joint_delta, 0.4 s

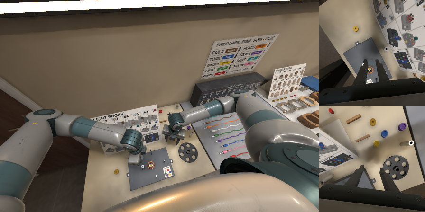R joints 59 44 -100 128 -128 81 -57, 380 -186 93, -1 0 -100, -55 -84 0, 61. L joints 70 18 -110 132 -122 85 9, 324 34 142, 0 0 -100, 94 -35 0, 30. Torso joints 939. Base. Camera 130 -23 810, 62 -18 -76, -28 -96 0

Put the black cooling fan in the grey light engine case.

R556512509334595420287509 L453413487471472528562493 B500500500
